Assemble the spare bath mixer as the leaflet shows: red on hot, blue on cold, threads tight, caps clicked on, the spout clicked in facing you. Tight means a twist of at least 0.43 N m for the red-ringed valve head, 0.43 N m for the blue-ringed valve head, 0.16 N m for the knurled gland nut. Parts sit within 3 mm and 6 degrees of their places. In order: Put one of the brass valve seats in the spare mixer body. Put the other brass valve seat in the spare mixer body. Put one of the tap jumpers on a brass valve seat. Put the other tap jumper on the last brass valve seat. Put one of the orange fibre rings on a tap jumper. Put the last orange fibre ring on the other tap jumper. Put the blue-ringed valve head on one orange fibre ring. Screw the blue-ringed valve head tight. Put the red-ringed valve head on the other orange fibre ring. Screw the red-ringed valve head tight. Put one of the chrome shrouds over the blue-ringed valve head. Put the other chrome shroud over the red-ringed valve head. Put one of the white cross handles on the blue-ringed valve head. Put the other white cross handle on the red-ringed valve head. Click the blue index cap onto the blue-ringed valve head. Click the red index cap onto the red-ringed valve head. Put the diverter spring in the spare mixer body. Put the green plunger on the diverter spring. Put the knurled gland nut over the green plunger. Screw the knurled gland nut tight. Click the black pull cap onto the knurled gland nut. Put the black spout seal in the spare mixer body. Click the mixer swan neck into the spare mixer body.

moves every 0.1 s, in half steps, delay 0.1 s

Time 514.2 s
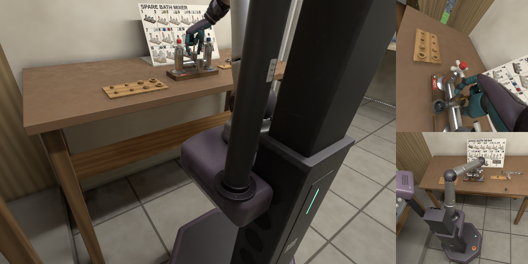C532 R499552498500600500400500510005t497533624i532563625m507545569r491541563l478540557e527476414

R501498498t509506500i494492498
Rt509505500i495493498
Rt510504500i495494498
Rt511504499i494494497
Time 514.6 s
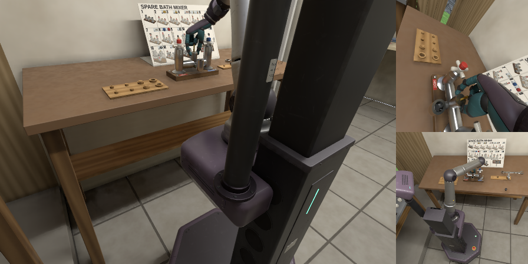C532 R499552498500600500400500510004t500534624i529563626m507545569r491541563l478540557e527476414

Rt512504498i492494497
Rt513505498i492494497
Rt514506498i492493497
Rt514507499i493492498
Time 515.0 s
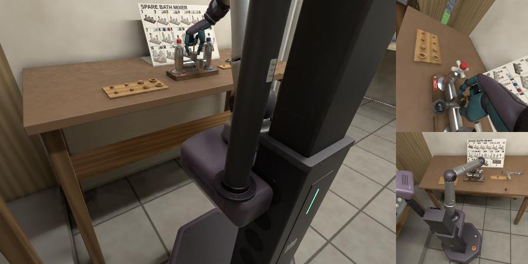C532 R498552498500600500400500509010t503531623i522567625m507545569r491541563l478540557e527476414

Rt513508499i495491498
Rt510506499i497492498
Rt510500500i499497499
Rt509494501i499503500
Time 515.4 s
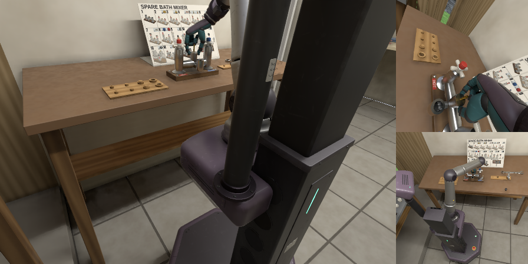C532 R498552498500600500400500510011t506530623i515568625m507545569r491541563l478540557e527476414

Rt508493501i500504500
hold
hold
hold
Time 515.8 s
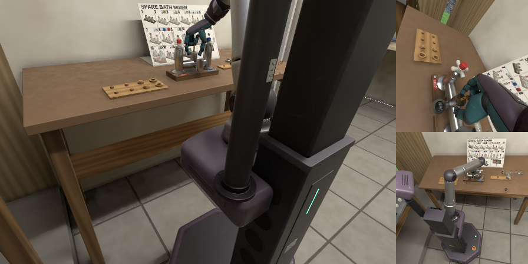C532 R499552498500600500400500510020t515523624i515572625m507545569r491541563l478540557e527476414

hold
Rm500500501
Rt500499500m500500502r500500502l500500502
Rr500499503l501499503
Rt500496500i500503500m500500502r499500502
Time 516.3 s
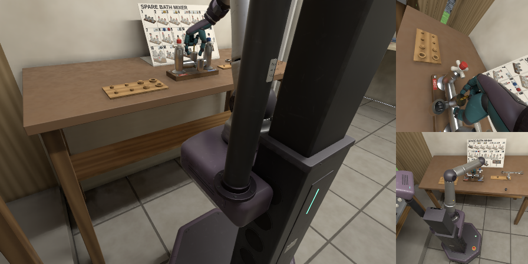C532 R499552498500600500400500510021t515522624i515572625m507544570r491541564l478540558e527476414

R498496500m500500502r499499501
Rr500500501
R496496501m500499503
R498496500
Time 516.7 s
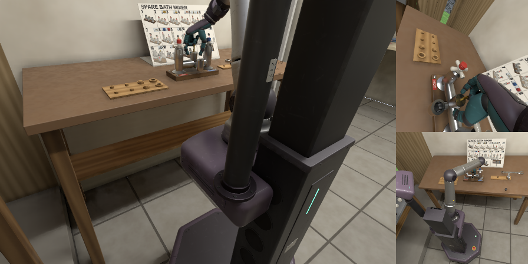C532 R498552498500600500400500510026t515519624i515575625m507544573r490540566l479539560e527476414

hold
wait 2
R501496498t500505500i500495500
hold
Rt500505500i500495500
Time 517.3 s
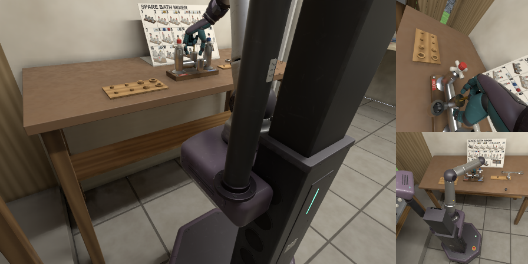C532 R498552498500600500400500510024t515519624i515575625m507543575r490540566l479539560e527476414

Rt500504500i500495500
R501496498500510500500t500504500i500495500
R502496500500522500500t500499500i500495500
R501496498500532500500t500501500i500499500
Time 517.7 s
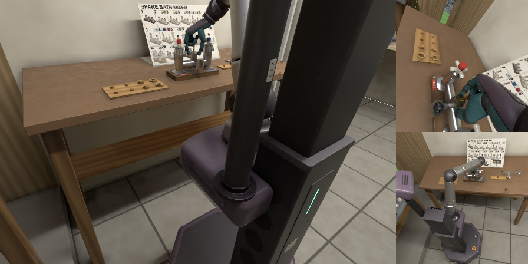C532 R498552498500600500401500511016t515524624i515569625m507543575r490540566l479539560e527476414

R502498500500536500500t502516496i503485496m500500498r500500498l500501499
R501498498500536500500t504533489i505471489m500500497r500500497l500500497
R501496498502536500500t506541482i507462481m500500497
R501496498502536500500m500500497r500500497l501500497
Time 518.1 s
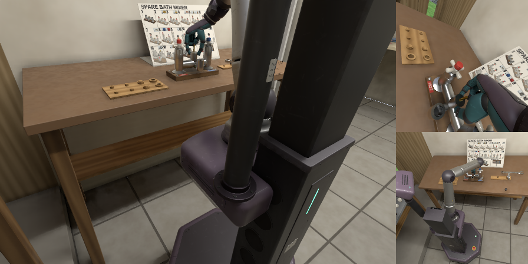C532 R498552498500600500404500528013t513526624i517566625m507543573r490540565l479539559e527474410

R501496496500534500500t508540482i505462480m500500497r500500497l501501497
R501496498500526500500t510540482m500500497
Rt513540482m500500497r500500497l500500498
Rm500500497l500500498
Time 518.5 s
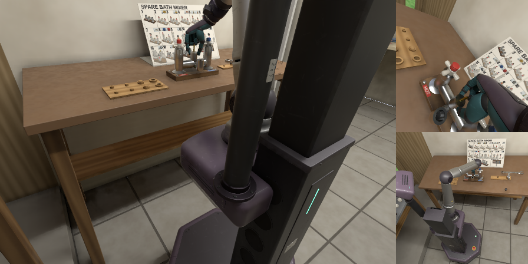C532 R498552498500600500411500545011t508528623i516565625m507544569r491540561l479540555e527473405

Rt515540482m500500497r499500497l500500498
hold
Rt515540481i506463481m500500497r500501498l500501498
hold
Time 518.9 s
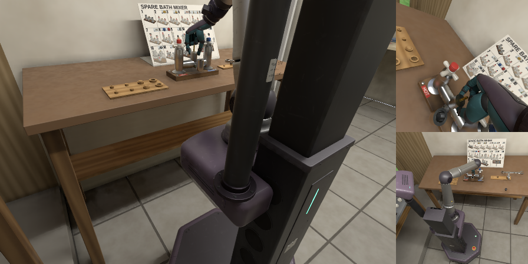C532 R498552498500600500412500548011t509528624i517565625m507544566r490540558l479540553e527472404

hold
R500496498500514500500t516540481m500501499r499501499l500501499
R501496498500526500500
R501496498500526500500
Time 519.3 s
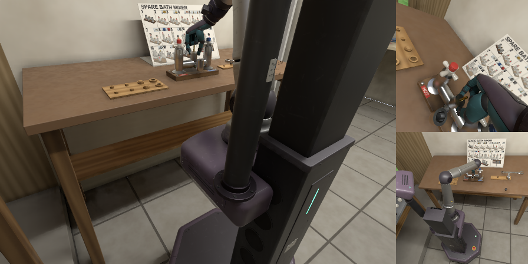C532 R498552498500600500413500550012t510528624i516565625m507544563r490541557l478541551e527472404

Rt517540481r500502499
hold
hold
hold
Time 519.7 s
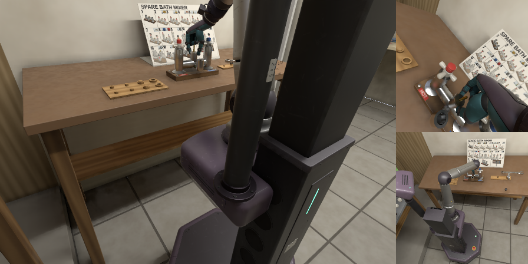C532 R499552498500600500418500557012t511527624i516565625m507545563r490543556l478542551e527472402

Rt513532487i504471488
Rt505511497i501490497
R499496496t500499500i499501500
Rt499497500i498503500
Rt500495500i499504500
Rt503490500i499510500m500499505r500498504l500499503
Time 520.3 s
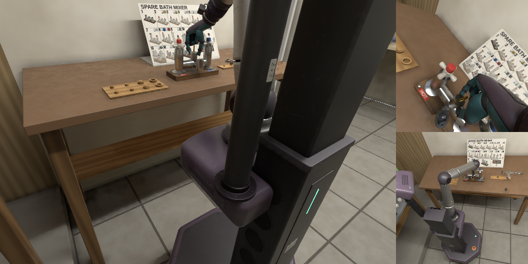C532 R498552498500600500418500558017t510524624i516568625m507545563r490543556l478542551e527472401

Rt505491500i499508500m500500506
Rt504496500i500504500m500500507r500498507l501498506
Rt502501500m499500506r500500504l500499503
Ri500499500m499499505r500500502
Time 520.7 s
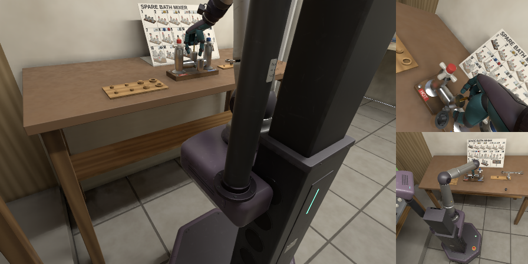C532 R498552498500600500419500558029t514516624i515576625m507544569r490541560l478540554e527472401

Rr500500502l500500502
Rm500500502
Rr500500502
Rr500500502l501500502
hold
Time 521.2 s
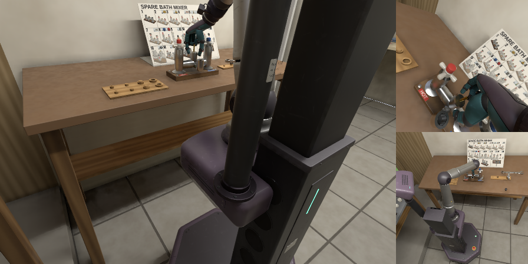C532 R498552498500600500419500558026t515518624i515576625m506543574r490541565l478539558e527472401

Rr500499501
Rr500499501
R502494500
R502482500
R502464500
R510434500500504500500
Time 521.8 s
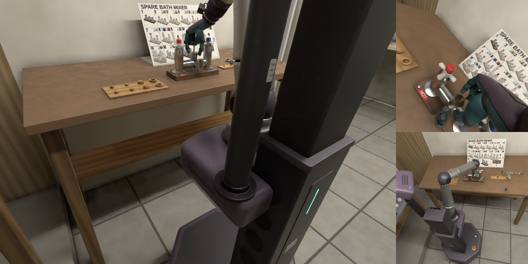C532 R498551498500600500419500558026t515518624i515576625m506543574r490540566l479539559e527472401

R523410503500508500500
R554394510500520500500
R588396518500530500500
R623416527500544500500
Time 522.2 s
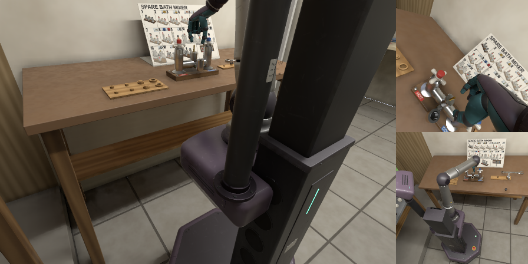C532 R503538499500600500422500563026t515518624i515576625m506543574r490540566l479539559e528471398

R645442532500550500500e505498497
R658472535500556500500
R662492536500558500500
R664512536500558500500
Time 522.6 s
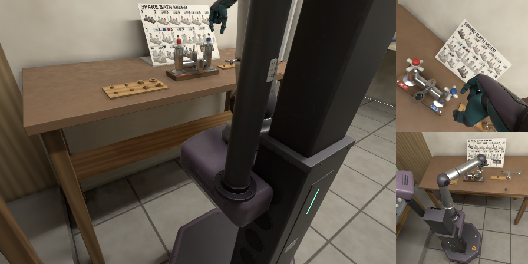C532 R525529505500600500442500581026t515518624i515576625m506543574r490540566l479539559e530470397

R664524536500558500500
R662536536500556498500
R660546535500556498500
R656556534501554498500
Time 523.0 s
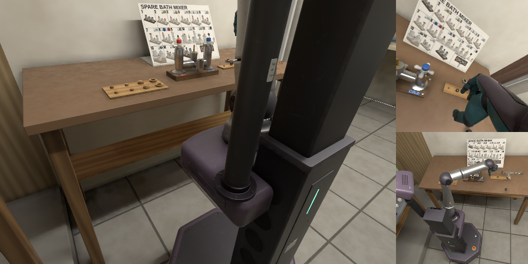C532 R554535511500600499474501597026t515518624i515576625m506543574r490540566l479539559e531472405

R651566533502554500500
R643576530502550500500
R632586529502548500500
R612588523501540498500e511538575
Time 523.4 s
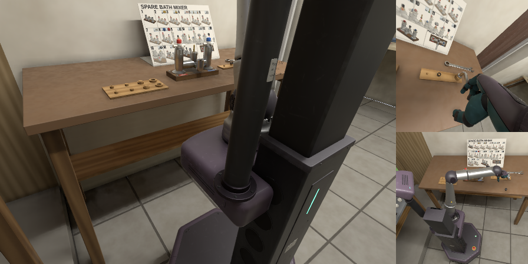C532 R574545516500600500499500600026t515518624i515576625m506543574r490540566l479539559e532475413

R586586517501532498500
R556574510
R532558505500512500500
R516536500
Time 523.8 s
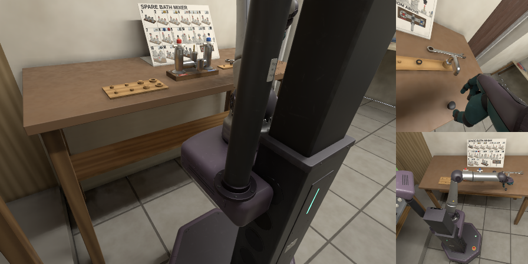C532 R588559519500600500515500599026t515518624i515576625m506543574r490540566l479539559e534481424

R506518499
hold
hold
hold
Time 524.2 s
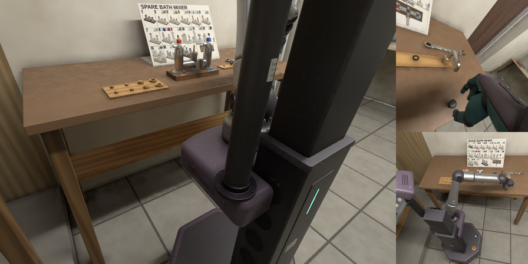C532 R589562520500600500517500599026t515518624i515576625m506543574r490540566l479539559e535482426

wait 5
R499514496502500500500t501503500i500496500
R499532494t502517498i502483497m500500498r500500498l500500499
R499546494t501506500i501494499m500500499r500500499l500499500
R499550496t501520496i502481495m500500498r500501498l500500498
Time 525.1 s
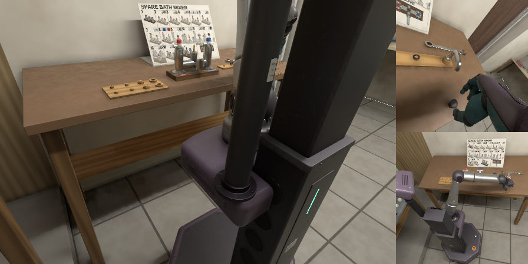C532 R589565519500600500517500599013t516526623i516566624m506543573r490540565l479539559e536483427

R500542498t499493501i498508501m500500501r500500501l500500501
R501532498
Rt499487502i498514503m500500502
hold
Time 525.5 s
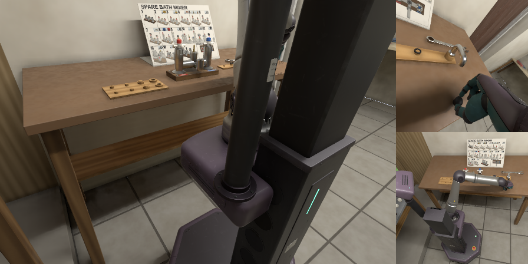C532 R589571519500600501517499599014t515526624i516568624m506543573r490540565l479539559e537483428

Rt500498500i500501500
Rt500501500i500499500
hold
R500498498
Rt500505500i500495500
hold
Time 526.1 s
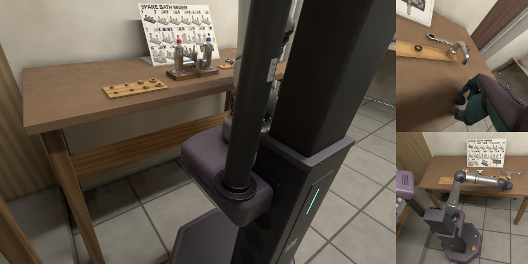C532 R589573519500600501517499599021t515521624i515573626m506543574r490540566l479539560e537484429

Ri500494500
Rt500504500i500494500
Rt500504500i500494500
Rt500504500i500494500
